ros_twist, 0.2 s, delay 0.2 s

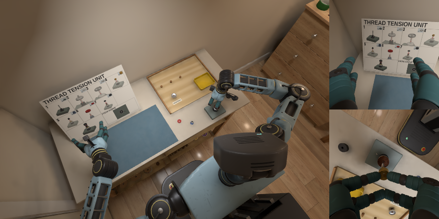R 375 -279 867, 0 -1 -100, -50 86 0, 9, tips 19 -13 109, 19 12 109, -19 5 108, -19 -4 108. L 479 360 1011, 88 9 -47, 11 -99 0, 112, tips 19 66 131, 19 -66 131, -19 -66 131, -19 66 131. Base. Camera 97 206 1822, 36 -21 -91, -51 -86 0

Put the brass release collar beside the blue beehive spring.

right_twist: {linear: {x: 0.031, y: 0.085, z: -0.011}, angular: {x: 0.03, y: -0.01, z: 0.00}}
right_gripper: {position: 0.000}
right_thumb: {thumb_x: 0.000, thumb_y: 0.000, thumb_z: 0.000}
right_index: {index_x: 0.000, index_y: -0.001, index_z: -0.009}
right_middle: {middle_x: 0.000, middle_y: 0.000, middle_z: 0.000}
right_ring: {ring_x: 0.000, ring_y: 0.000, ring_z: 0.000}
left_twist: {linear: {x: 0.000, y: 0.000, z: 0.000}, angular: {x: 0.00, y: 0.00, z: 0.00}}
left_gripper: {position: 0.112}
left_thumb: {thumb_x: 0.000, thumb_y: 0.000, thumb_z: 0.000}
left_index: {index_x: 0.000, index_y: 0.000, index_z: 0.000}
left_middle: {middle_x: 0.000, middle_y: 0.000, middle_z: 0.000}
left_ring: {ring_x: 0.000, ring_y: 0.000, ring_z: 0.000}
cmd_vel: {linear: {x: 0.000, y: 0.000}, angular: {z: 0.00}}
